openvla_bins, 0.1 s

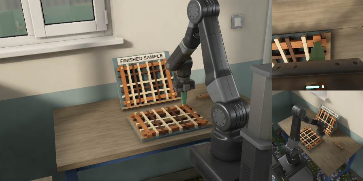R 262 62 1526, 6 93 36, 95 -16 25, 0. Base. Camera 1481, -6 -93 -36

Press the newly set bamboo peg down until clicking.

130 120 128 128 128 128 1 128 128 128
